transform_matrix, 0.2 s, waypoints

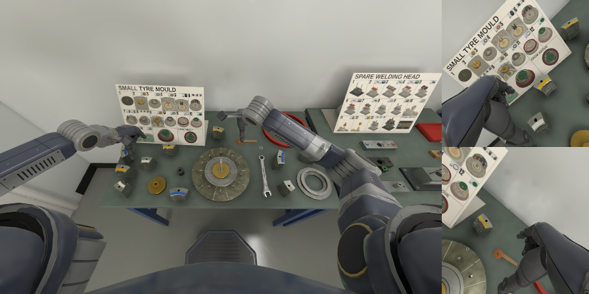R 550 -83 187, 0 0 -100, 100 6 0, 66, tips 15 -8 124, 15 101 125, 6 43 74, -10 41 66, -21 39 59. L 472 342 172, 0 0 -100, -99 17 0, 63, tips 15 8 124, 15 -97 126, 6 -43 74, -10 -40 66, -21 -39 59. Base. Head 0 56. Camera 105 1 704, 56 0 -83, 0 -100 0
right matrix: -0.059 0.998 -0.003 0.550 0.998 0.059 -0.002 -0.083 -0.002 -0.003 -1.000 0.187; gripper: 0.066; thumb: 0.015 -0.008 0.124; index: 0.015 0.101 0.125; middle: 0.006 0.043 0.074; ring: -0.010 0.041 0.066; little: -0.021 0.039 0.059
left matrix: -0.172 -0.985 0.003 0.472 -0.985 0.172 -0.003 0.342 0.002 -0.003 -1.000 0.172; gripper: 0.063; thumb: 0.015 0.008 0.124; index: 0.015 -0.097 0.126; middle: 0.006 -0.043 0.074; ring: -0.010 -0.040 0.066; little: -0.021 -0.039 0.059
base: 0.000 0.000 0.000
head: 0.002 0.972

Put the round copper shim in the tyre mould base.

right gripper: 0.070; thumb: 0.016 -0.012 0.123; index: 0.015 0.105 0.124; ring: -0.010 0.041 0.065
left thumb: 0.014 0.008 0.124; index: 0.015 -0.101 0.125; middle: 0.006 -0.043 0.073; little: -0.021 -0.039 0.060
